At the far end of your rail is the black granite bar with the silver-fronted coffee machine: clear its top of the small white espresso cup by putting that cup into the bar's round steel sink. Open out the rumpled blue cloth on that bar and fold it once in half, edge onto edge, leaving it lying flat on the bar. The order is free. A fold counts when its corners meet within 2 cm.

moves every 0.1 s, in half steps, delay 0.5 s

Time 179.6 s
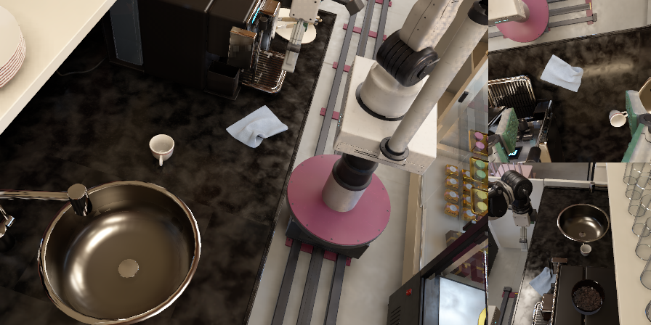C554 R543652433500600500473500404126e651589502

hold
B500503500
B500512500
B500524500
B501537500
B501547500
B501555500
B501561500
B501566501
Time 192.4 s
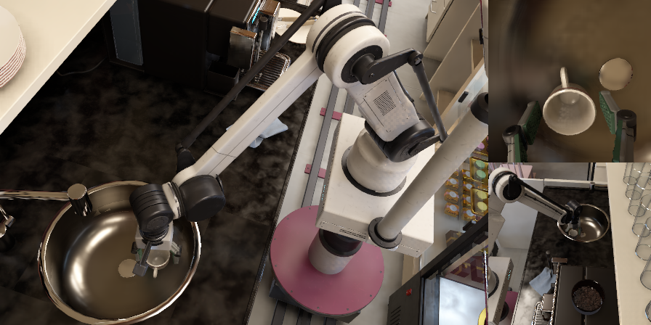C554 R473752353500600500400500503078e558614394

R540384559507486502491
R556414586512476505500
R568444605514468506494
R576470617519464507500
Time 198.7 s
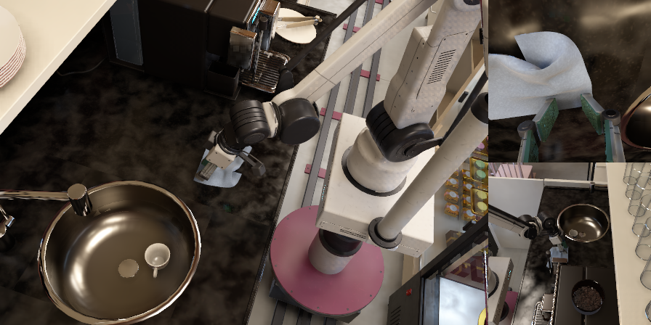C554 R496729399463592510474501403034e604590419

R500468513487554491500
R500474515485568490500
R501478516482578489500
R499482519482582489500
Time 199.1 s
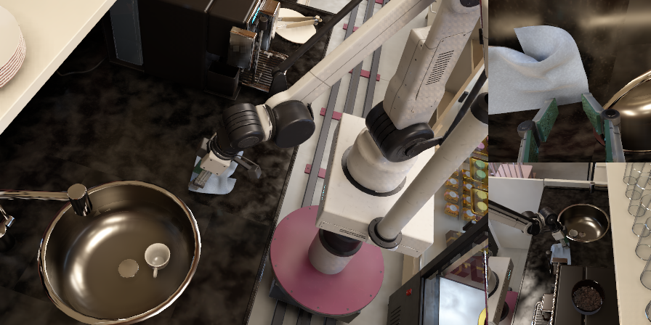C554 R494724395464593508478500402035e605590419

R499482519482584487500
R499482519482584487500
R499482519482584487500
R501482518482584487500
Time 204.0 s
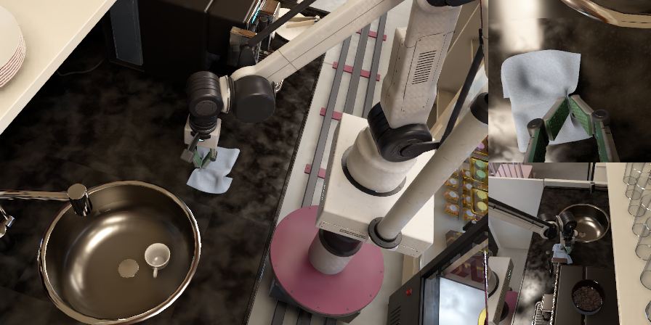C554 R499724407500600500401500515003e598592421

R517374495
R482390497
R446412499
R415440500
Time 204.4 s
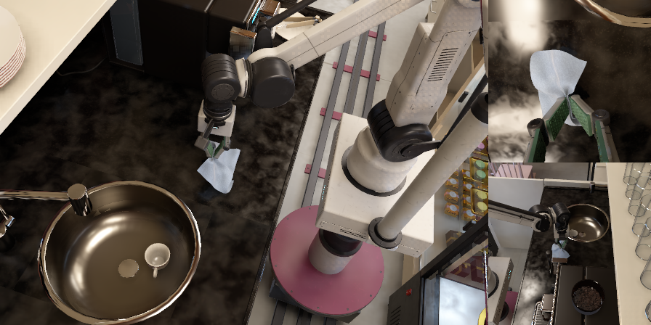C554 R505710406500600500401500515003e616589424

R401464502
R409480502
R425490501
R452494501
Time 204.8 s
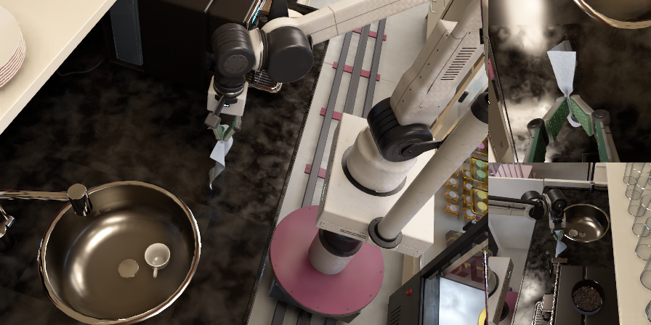C554 R505690405500600500401500515003e624589425

hold
R490498501
hold
hold
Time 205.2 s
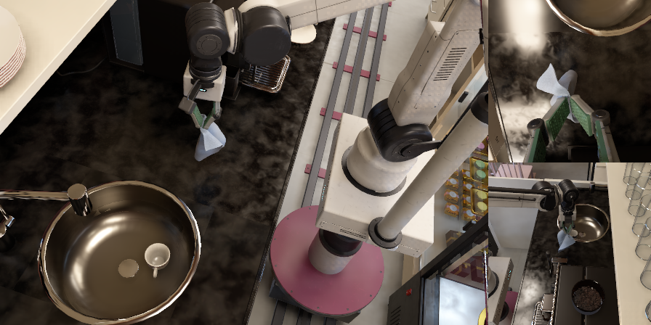C554 R493685405501600500401501515003e612589423

hold
hold
hold
hold
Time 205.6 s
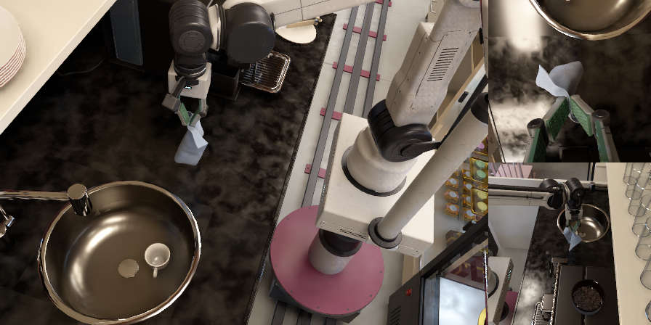C554 R488685405500600500401500515003e610590423

hold
hold
hold
hold
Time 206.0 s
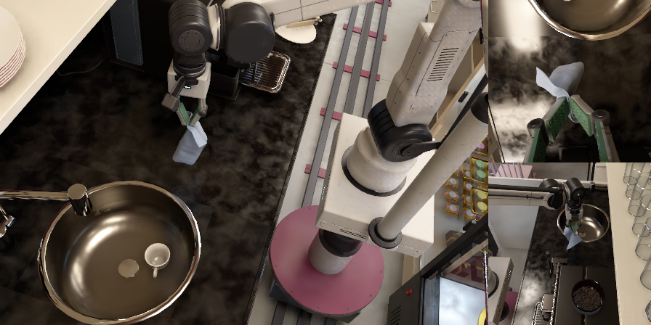C554 R488685405500600500401500515003e609590423

hold
hold
hold
hold
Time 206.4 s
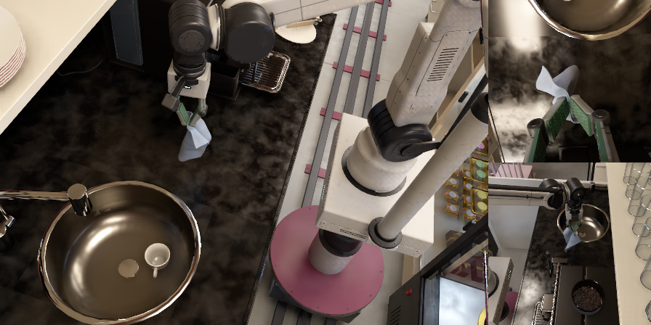C554 R488685405500600500401500515003e609590423

hold
hold
hold
hold
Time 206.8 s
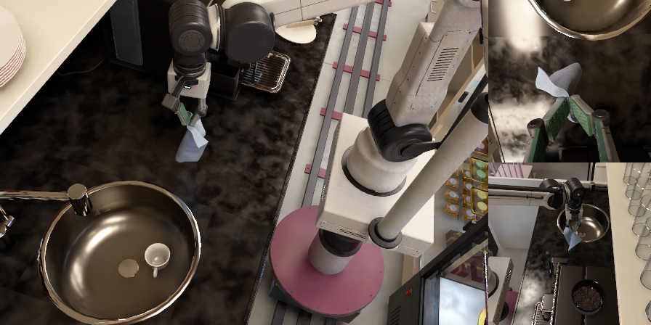C554 R488685405500600500401500515003e609590423

hold
hold
hold
hold
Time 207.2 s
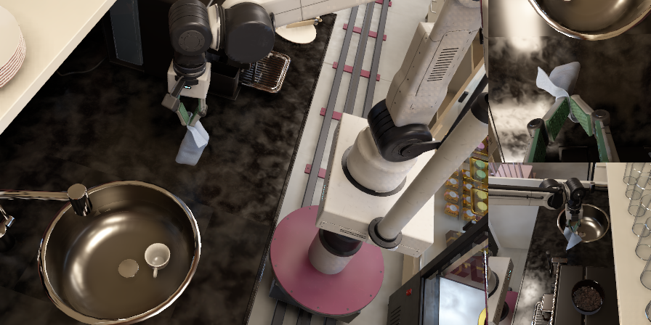C554 R488685405500600500401500515003e609590423

hold
hold
hold
hold
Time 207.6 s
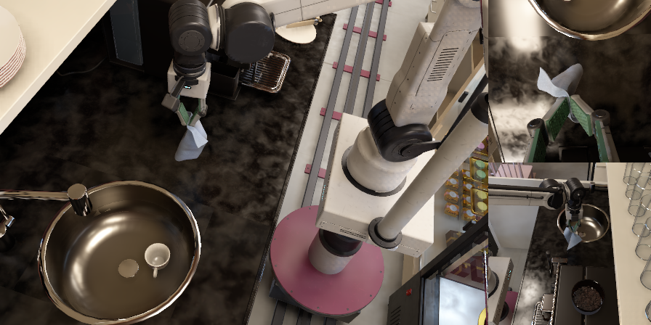C554 R488685405500600500401500515003e609590423

hold
hold
hold
hold
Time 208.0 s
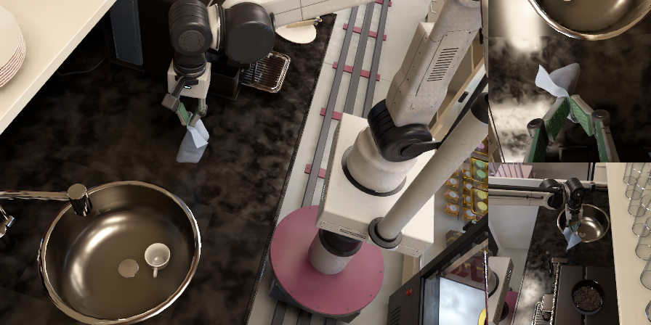C554 R488685405500600500401500515003e609590423

hold
hold
hold
hold
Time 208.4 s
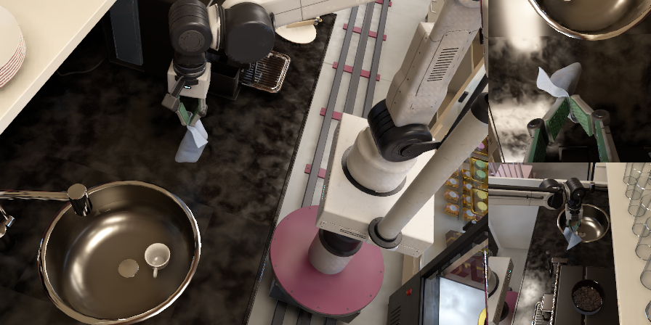C554 R488685405500600500401500515003e609590423

hold
hold
hold
hold
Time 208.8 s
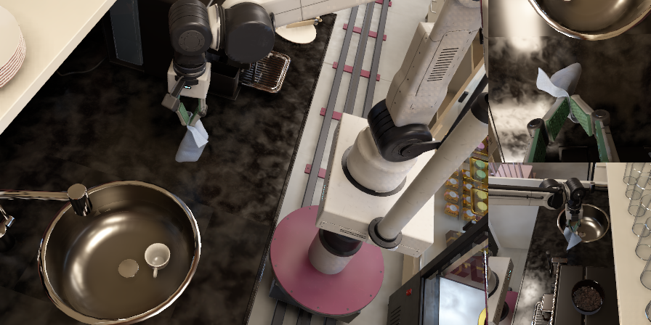C554 R488685405500600500401500515003e609590423

hold
hold
hold
hold
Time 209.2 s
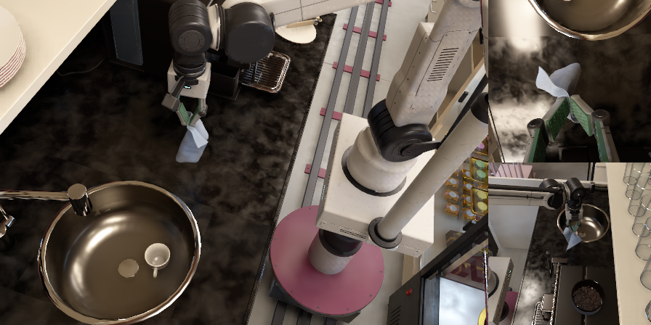C554 R488685405500600500401500515003e609590423

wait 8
R518500505
R538502510
R567502516
R590502522
R605502525
R614502527
R617504528
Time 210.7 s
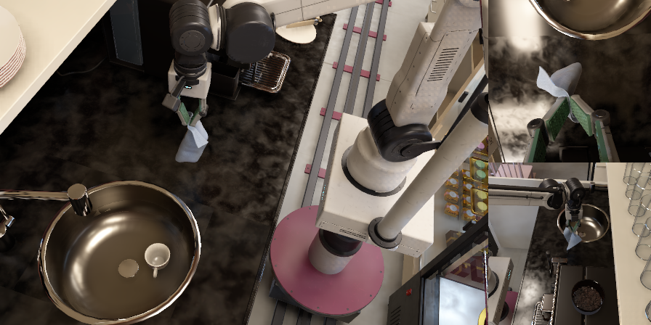C554 R490685406500600500401500515003e611589423

R617504528
R614510527
R605518523
R569538515
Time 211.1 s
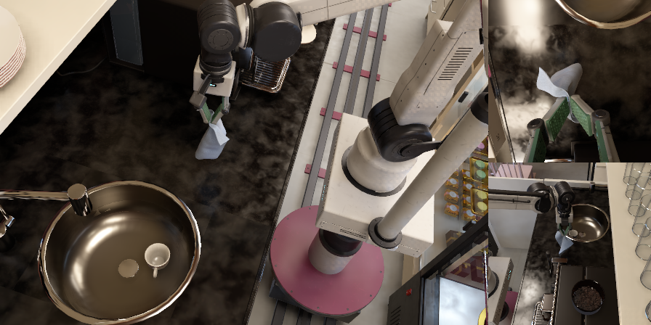C554 R505685409500600500401499514003e627589425

R528558504
R490572495
R468578491
R455576490
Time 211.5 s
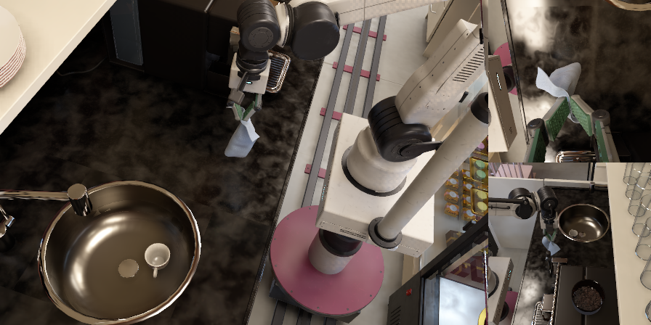C554 R523686414499600500401499515003e645592427

R445574491
R439572491
R435570492
R431570493
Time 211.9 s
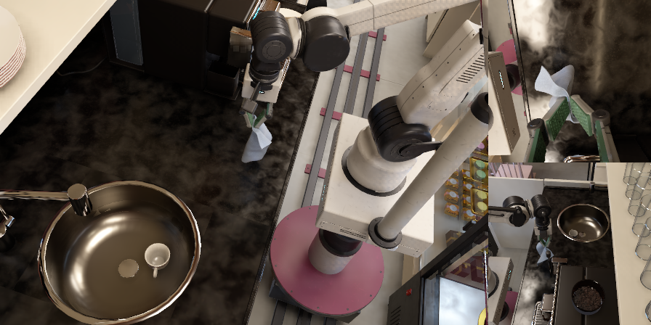C554 R525696414500600500401500515003e643591427

R429566494
R430560496
R432554497
R433546499
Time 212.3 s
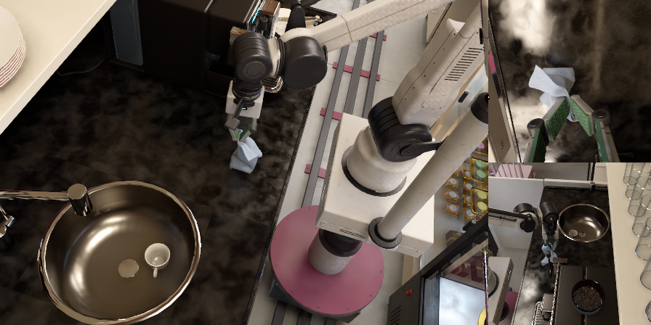C554 R516708412500600500401500515003e626589425

R432542501
R430538504
R430536504
R437532504
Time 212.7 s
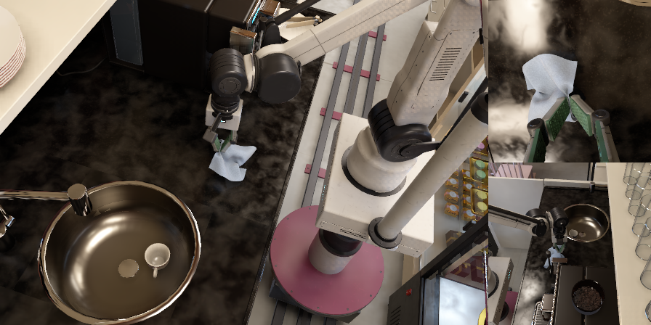C554 R504718411500600500401500515003e609590423

R447528503
R463518502
hold
hold
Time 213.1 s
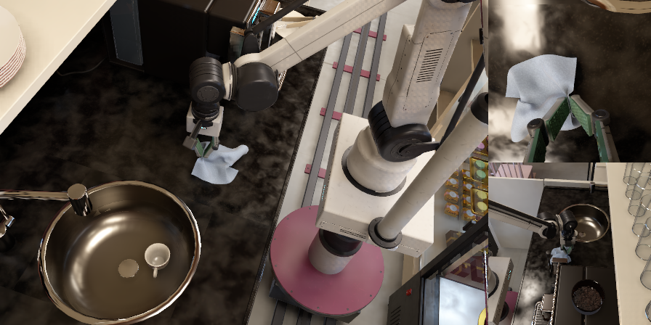C554 R494724412500600500401500515003e595592422

hold
hold
R500500500500502500526
hold
